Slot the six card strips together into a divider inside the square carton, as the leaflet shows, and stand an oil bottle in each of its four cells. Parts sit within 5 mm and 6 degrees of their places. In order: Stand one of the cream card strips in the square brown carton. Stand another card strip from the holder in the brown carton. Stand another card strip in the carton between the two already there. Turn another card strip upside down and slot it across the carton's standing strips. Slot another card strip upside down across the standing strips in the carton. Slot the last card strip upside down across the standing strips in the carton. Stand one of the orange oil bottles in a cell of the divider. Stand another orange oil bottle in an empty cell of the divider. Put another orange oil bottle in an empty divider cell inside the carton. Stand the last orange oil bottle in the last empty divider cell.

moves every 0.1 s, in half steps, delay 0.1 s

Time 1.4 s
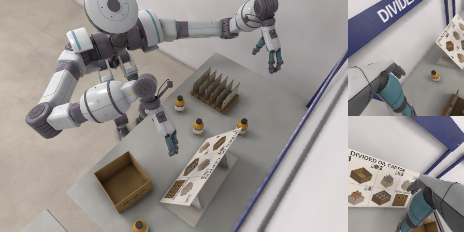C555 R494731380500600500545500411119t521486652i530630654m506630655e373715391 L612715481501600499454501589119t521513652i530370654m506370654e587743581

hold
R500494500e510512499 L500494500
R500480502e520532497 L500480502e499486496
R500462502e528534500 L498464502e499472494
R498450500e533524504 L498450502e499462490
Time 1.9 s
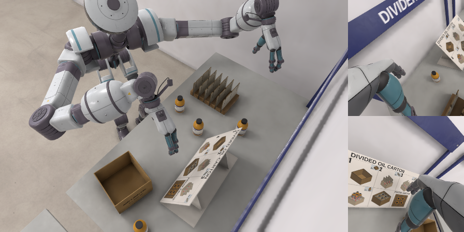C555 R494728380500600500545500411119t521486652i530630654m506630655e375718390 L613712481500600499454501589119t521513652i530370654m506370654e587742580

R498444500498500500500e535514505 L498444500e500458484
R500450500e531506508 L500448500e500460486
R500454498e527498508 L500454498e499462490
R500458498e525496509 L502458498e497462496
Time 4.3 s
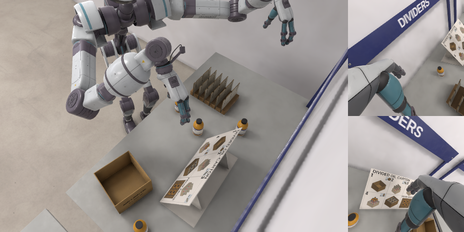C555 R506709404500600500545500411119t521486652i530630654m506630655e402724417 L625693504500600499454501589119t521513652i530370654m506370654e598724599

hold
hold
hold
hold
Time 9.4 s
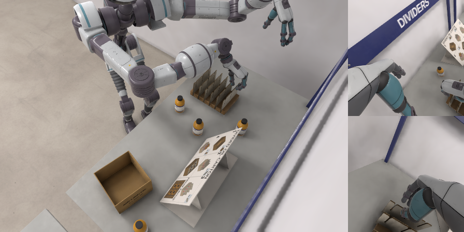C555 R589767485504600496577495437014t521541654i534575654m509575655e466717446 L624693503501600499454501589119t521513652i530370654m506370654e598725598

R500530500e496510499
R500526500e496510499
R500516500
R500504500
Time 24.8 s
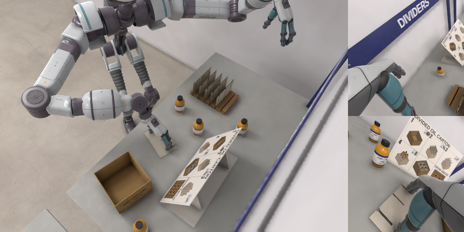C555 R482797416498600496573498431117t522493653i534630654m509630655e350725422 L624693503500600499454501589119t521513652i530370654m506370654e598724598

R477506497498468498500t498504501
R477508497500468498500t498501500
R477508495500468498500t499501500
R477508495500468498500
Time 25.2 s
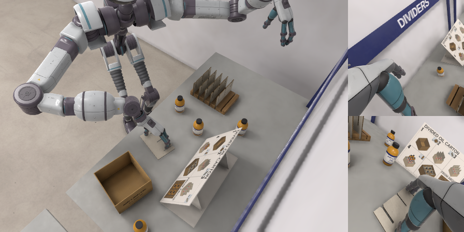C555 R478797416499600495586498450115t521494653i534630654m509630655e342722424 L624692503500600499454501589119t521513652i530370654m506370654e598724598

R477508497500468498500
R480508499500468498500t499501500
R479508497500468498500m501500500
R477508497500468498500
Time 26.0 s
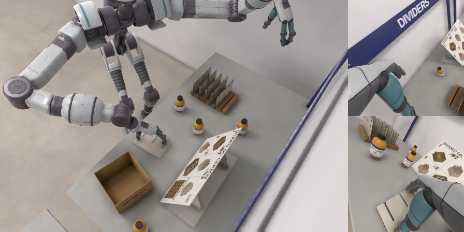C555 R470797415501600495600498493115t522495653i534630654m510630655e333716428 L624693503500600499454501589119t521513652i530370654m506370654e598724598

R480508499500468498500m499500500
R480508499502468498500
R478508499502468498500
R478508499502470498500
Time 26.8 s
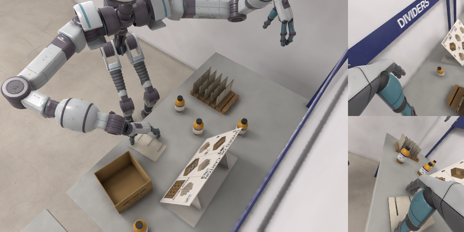C555 R461797416503600496593498538115t522495653i534630654m509630655e330719429 L624692503501600499454501589119t521513652i530370654m506370654e598724598

R478508501502468498500
R478508501504470497500
R478508501504470497500t501500500
R478510503502468500500
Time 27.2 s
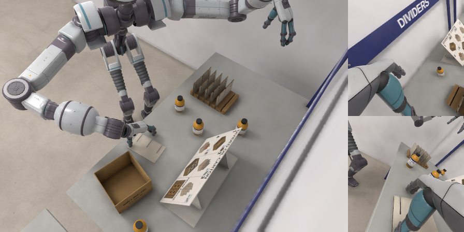C555 R457797416504600497582498558115t522495653i534630654m509630655e331721429 L624692503501600499454501589119t521513652i530370654m506370654e598724598

R478510501502470500500
R482508500504474497500
R486508502504480497500
R490508501504488499500
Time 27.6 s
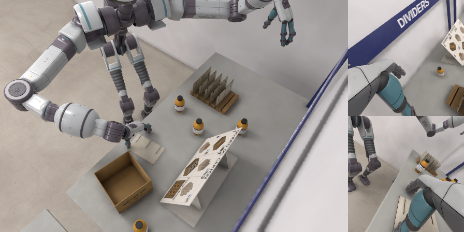C555 R453797417505600497568499574116t522494653i534630654m509630655e332722429 L624693503501600499454501589119t521513652i530370654m506370654e598724598

Rt501500500
hold
hold
Rt502500500
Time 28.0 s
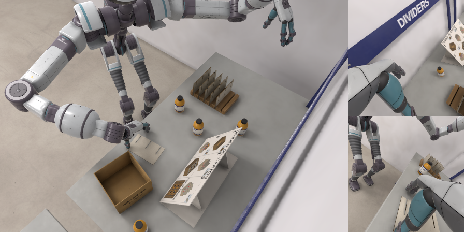C555 R452797417504600498564499577115t522495653i534630654m509630655e333723429 L624692503501600499454501589119t521513652i530370654m506370654e598724598

hold
hold
hold
Rt503500500
Rt503499500
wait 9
Rt503499500
hold
hold
hold
hold
hold
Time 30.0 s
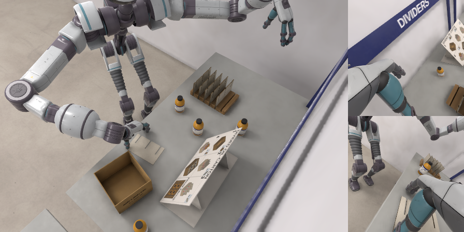C555 R452797417504600498563499577117t524493653i534630654m509630655e333723429 L624692503501600499454501589119t521513652i530370654m506370654e598724598

Rt500501501
Rt500502501
hold
Rt499502500
hold
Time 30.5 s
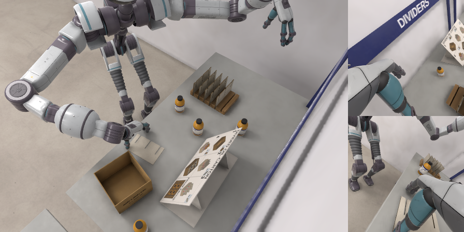C555 R452797417504600498564499577117t524493653i534630654m509630655e333723429 L624692503501600499454501589119t521513652i530370654m506370654e598724598

hold
Rt499502500
Rt498502500
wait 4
Rt498502500
hold
hold
Rt497503501
hold
hold
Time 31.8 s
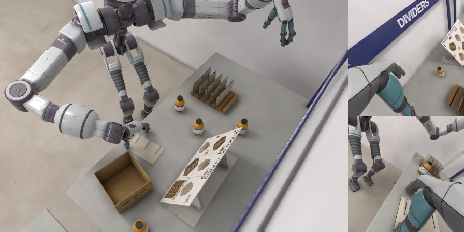C555 R452797417504600498564499577117t523493653i534630654m509630655e333723429 L624692503501600499454501589119t521513652i530370654m506370654e598724598

Rt497502500
hold
hold
hold
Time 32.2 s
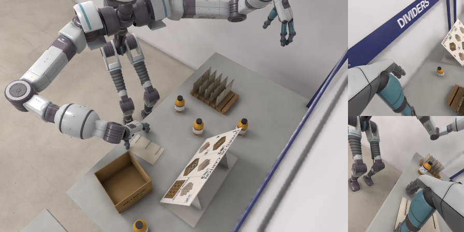C555 R452797417504600498564499577117t521493653i534630654m509630655e333723429 L624692503501600499454501589119t521513652i530370654m506370654e598724598

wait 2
Rt499503501
hold
Rt500502500
hold
Rt500502500
hold
Rt500503501
Rt500502501
hold
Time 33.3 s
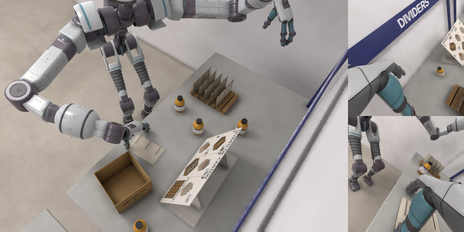C555 R452797417504600498564499577117t522493653i534630654m509630655e333723429 L624692503501600499454501589119t521513652i530370654m506370654e598724598

hold
Rt500502500
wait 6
Rt501502501
hold
hold
hold
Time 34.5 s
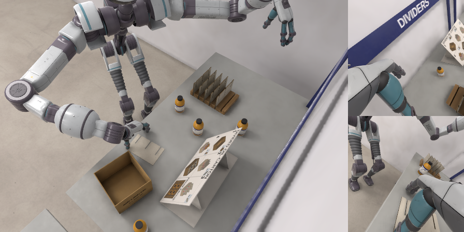C555 R452797417504600498564499577117t522492653i534630654m509630655e333723429 L624692503501600499454501589119t521513652i530370654m506370654e598724598

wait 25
Rt501502500
hold
hold
hold
hold
hold
hold
hold
hold
hold
hold
Rt500502500
hold
hold
hold
Rt501502501
hold
hold
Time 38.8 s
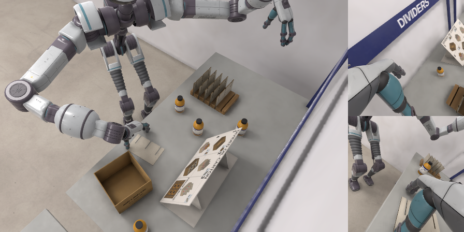C555 R452797417504600498564499577117t522493652i534630654m509630655e333723429 L624692503501600499454501589119t521513652i530370654m506370654e598724598

hold
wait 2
R502490498502498498500t500502500i500497501m500497500
R503482494502496498500
R509486479504492499500t499498500
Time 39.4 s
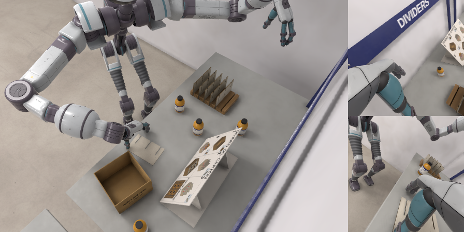C555 R452796416505600498563498578114t523494653i534629654m509629655e333723429 L624693503501600499454501589119t521513652i530370654m506370654e598724598

R513496466502486502500t499495500
R517504461502484502500t499495500
R516504468500488500500
R507502481500492500500
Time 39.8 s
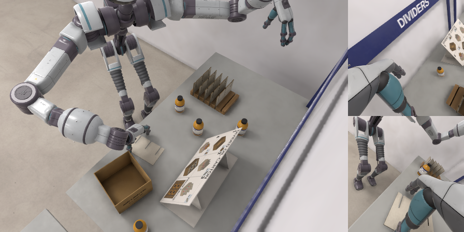C555 R455795410505600501555497583118t521489653i534627654m509627655e339723426 L624693503501600499454501589119t521513652i530370654m506370654e598724598

Re511492494
hold
hold
hold
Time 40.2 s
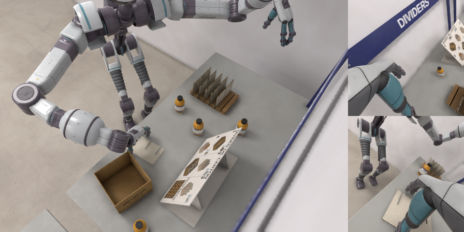C555 R455795408505600501553497585118t521489653i534627654m509627655e342723424 L624692503501600499454501589119t521513652i530370654m506370654e598724598

hold
R500508500
R500514502
R500514502498500502500
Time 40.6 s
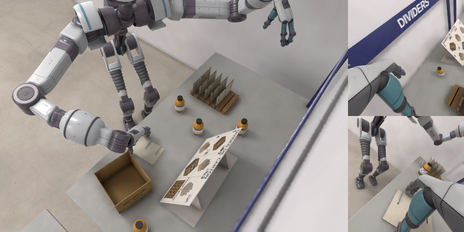C555 R455796408505600501553497585118t521489653i534627654m509627655e342723424 L624693503501600499454501589119t521513652i530370654m506370654e598724598

R500510500
hold
hold
hold
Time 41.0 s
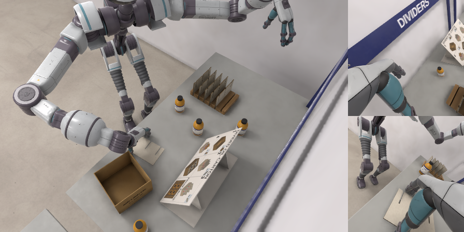C555 R455798408504600500553498585118t521489653i534627654m509627655e342724424 L624693503501600499454501589119t521513652i530370654m506370654e598724598

Rt500505501i500496500m500497500
Rt500506501i500495500m500495500
Rt500506500i500495500
Rt500504500i500496500m500495500
Rt500504500i500495500m500495500
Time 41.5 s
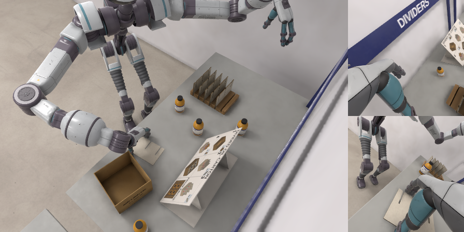C555 R455798408504600500553498585106t522496653i534621655m509622655e342724424 L624693503501600499454501589119t521513652i530370654m506370654e598724598

Rt500504500i500495500
Rt500504500i500501500m501495500
Rt500499500m501495500
hold
Rm500495500
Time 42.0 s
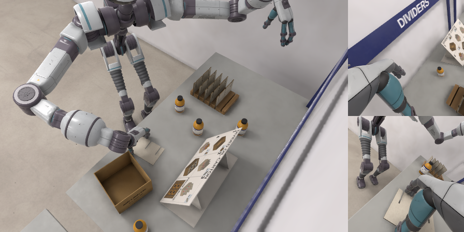C555 R455798408504600500553498585101t522497653i534621655m509616655e342724424 L624693503501600499454501589119t521513652i530370654m506370654e598724598

Rm500495500
Rm500495500
Rm500495500
Rm500495500
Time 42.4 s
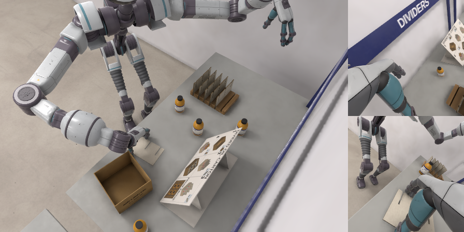C555 R455797408504600500553498585101t521495653i534621655m509613654e342724424 L624693503501600499454501589119t521513652i530370654m506370654e598724598

Rm500495500
Rm499500500
Rt500506501i500498500m500499500
hold
Rt500506501m500498500
Ri500499500m500497500
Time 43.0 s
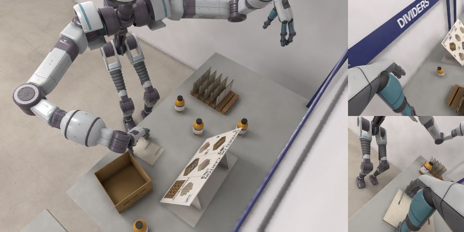C555 R455797408504600500553498585099t521496653i534619655m509612654e342724424 L624693503501600499454501589119t521513652i530370654m506370654e598724598

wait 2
Rt500502500m500498500
Rt500499500m500501500
Rt500499500m500501500
Rt500501500i500499500m500501500
Rt500501500m500500501
Rm500500501
Rm500499500
Rt500498501i500503500m500503500
Rt500494500i500507500m500508500
Rt500493499i500506500m500513500
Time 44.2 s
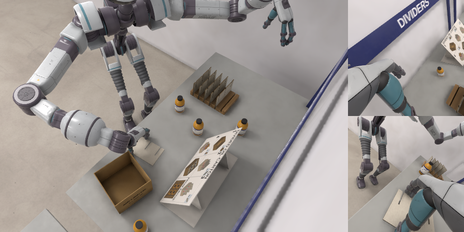C555 R455797408504600500553498585104t521492654i534621655m509614654e342724424 L624693503501600499454501589119t521513652i530370654m506370654e598724598

Rt500497499m500516499
Rt501500500m500507499
R502500500t500501500m500501500
R500502500
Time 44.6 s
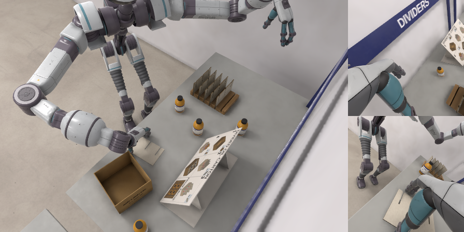C555 R455798408504600500553498585115t522490653i534624655m509627654e342724424 L624693503501600499454501589119t521513652i530370654m506370654e598724598

R500504500m500498501
R500504500m500499500
R500506500
Rm500499500
R500504500
R500502500t500501501m500498501
hold
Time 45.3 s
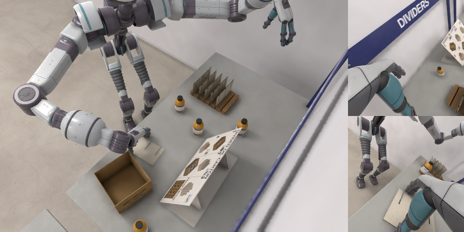C555 R455798408504600500553498585115t521490653i534624655m509625654e342724424 L624692503501600499454501589119t521513652i530370654m506370654e598724598

hold
Rt500501500
Rm500499500
Rt500504501i500498500m500498500
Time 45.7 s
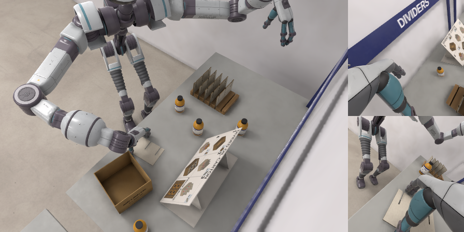C555 R455798409504600500553498585114t521490653i534624655m509625655e343724424 L624693503501600499454501589119t521513652i530370654m506370654e598724598

Rt500505501
hold
Rt500504501i500499500m500497500
Rt500504501i500498500
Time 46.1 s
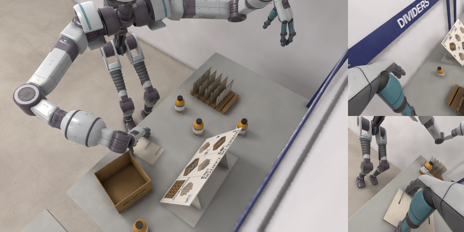C555 R455798408504600500553498585109t521493654i534622655m509624654e342724424 L624692503501600499454501589119t521513652i530370654m506370654e598724598

Rm500497500
hold
Rm500498500
Ri500499500m500498500
Rt501503500
Rt502503501
R500504500500500500500
Rt503503501
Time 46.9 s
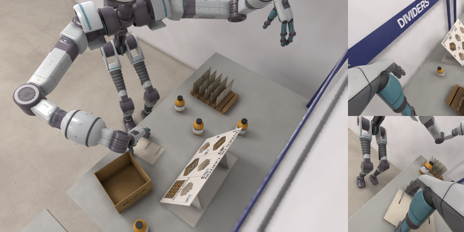C555 R455798408504600499553499585106t521494654i533620655m509621654e343724424 L624693503501600499454501589119t521513652i530370654m506370654e598724598

Rt502502500
hold
hold
hold
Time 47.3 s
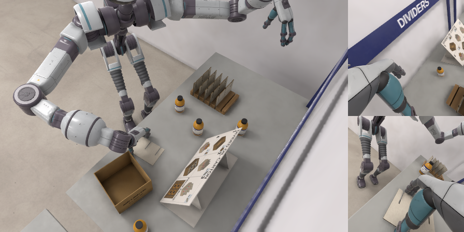C555 R455798408504600499553499585106t522494654i534620655m509621654e343724424 L624693503501600499454501589119t521513652i530370654m506370654e598724598

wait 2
R498504502500494500500
R494502503500486500500
R493502505500478500500
R493502507500472500500t499502500
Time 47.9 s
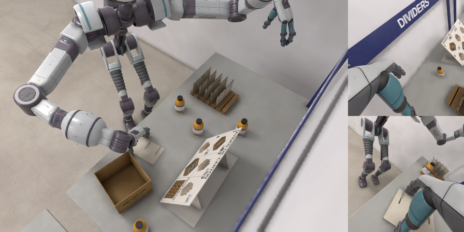C555 R455798409504600499547499588105t523495654i534620655m509621654e344725424 L624693503501600499454501589119t521513652i530370654m506370654e598724598

R493502507500470500500t498502500
R493502505500470502500t497502500e525494491
R493502505500470502500
R493502505500470502500
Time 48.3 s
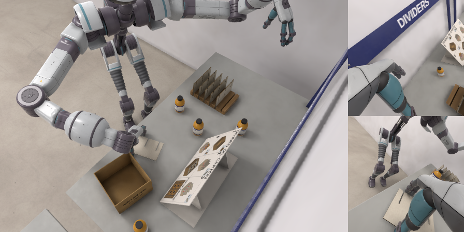C555 R453798410504600500530499596105t522495653i533620655m509620654e347724423 L624692503501600499454501589119t521513652i530370654m506370654e598724598

R492502503500470502500t501501500
R492502503500470500500
R492502503500468500500
R492502503500470502500
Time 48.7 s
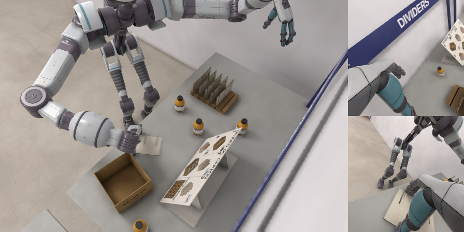C555 R452798411504600501508499600105t522495653i533620655m509620654e351725421 L624693503501600499454501589119t521513652i530370654m506370654e598724598

R494502501500470502500e525494492
R496502501500470502500
R496502501500470500500
R494502501500470500500
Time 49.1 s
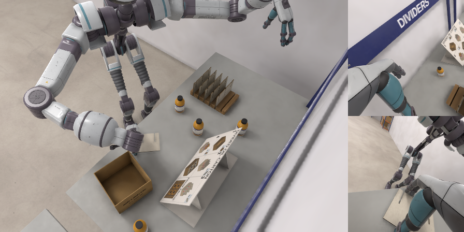C555 R450798411504600502485499599105t523495653i534620655m509620654e356724420 L624692503501600499454501589119t521513652i530370654m506370654e598724598

R494502501500470502500
R496502501500470502500e520494495
R496502501500470502500t499502500
R496502501500470502500
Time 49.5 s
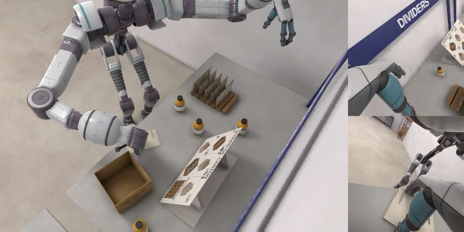C555 R449798412503600502464499593105t523495653i533620655m509620654e359724419 L624692503501600499454501589119t521513652i530370654m506370654e598724598

R496502501500470500500t498502500
R496502501500470500500
R496502501500476502500e514492496
R498502500500488502500t499501500
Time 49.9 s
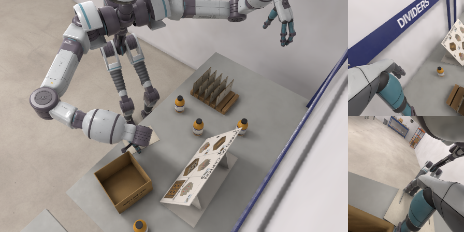C555 R448798412503600503442499582104t522495653i533620655m509620654e363723418 L624692503501600499454501589119t521513652i530370654m506370654e598724598

Ri501499500
hold
R498500500500498500500
R492500501500496500500
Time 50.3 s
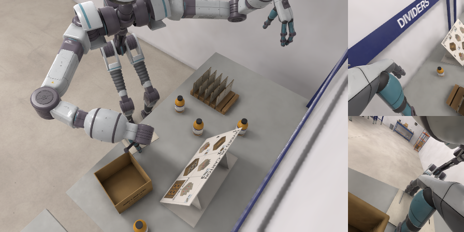C555 R448798412502600503440499580105t521495653i534619655m509620654e363722418 L624693503501600499454501589119t521513652i530370654m506370654e598724598

R486500502500492500500
R482500504500490500500e488490502
R482500504500490500500e494478499
R484500504500490500500i499500500e494476499
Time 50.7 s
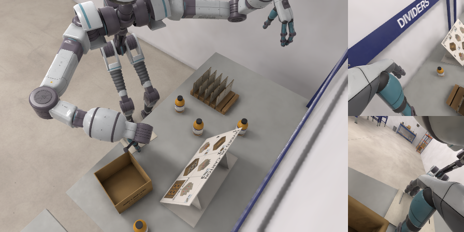C555 R445798412502600503436499577104t521495653i534619655m509620654e361721418 L624693503500600499454501589119t521513652i530370654m506370654e598724598

R484502504500490500500t501501500e492484501
R482500504500490500500e492490501
R482502504502490502500e490494501
R482502504500490502500
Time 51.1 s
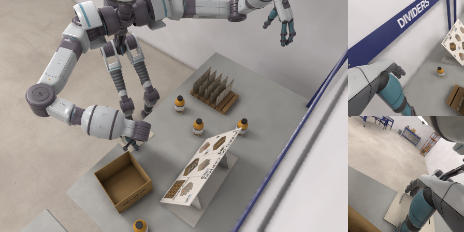C555 R442798413502600503430499572104t521496653i533619654m509620654e360717419 L624692503501600499454501589119t521513652i530370654m506370654e598724598

R484500504500490500500t501502501
R482500504500490500500
R482500504500490500500t501501501
R484500504500490500500
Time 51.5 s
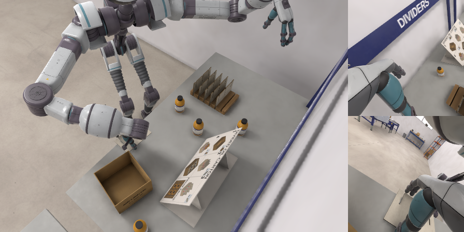C555 R437798415502600503424499565104t521495653i533619654m509620654e356717419 L624693503500600499454501589119t521513652i530370654m506370654e598725598

R488502504500492502500
hold
R498502500
hold
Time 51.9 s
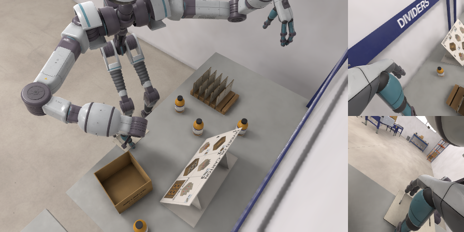C555 R435798415501600503421499562105t522495653i533619654m509620654e355717419 L624692503500600499454501589119t521513652i530370654m506370654e598725598

hold
hold
R500492500e500488500
R500482500e504472497
R500478500t501501500e504468497
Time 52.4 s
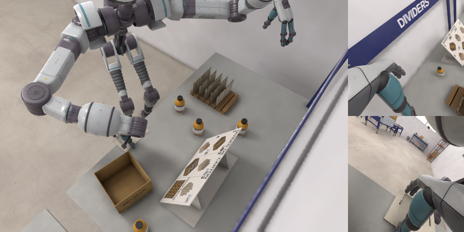C555 R435797415501600503421499562105t522495653i533619654m509620654e355716419 L624693503501600499454501589119t521513652i530370654m506370654e598724598

R500482502e500478500
R500488500e502484500
hold
hold
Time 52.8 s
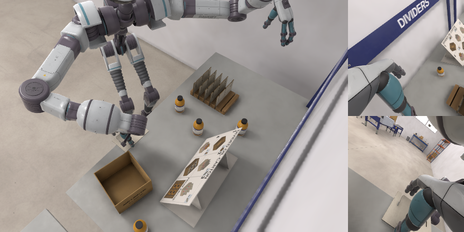C555 R435793415501600503421499562103t523496653i533619654m509620654e356710419 L624692503501600499454501589119t521513652i530370654m506370654e598724599

hold
R498496498500506498500t499501500i500498500m500498500
R495494495497514496500t499505500i500494500m500494500
R491490491495524495500t499508500i500491500m500491500
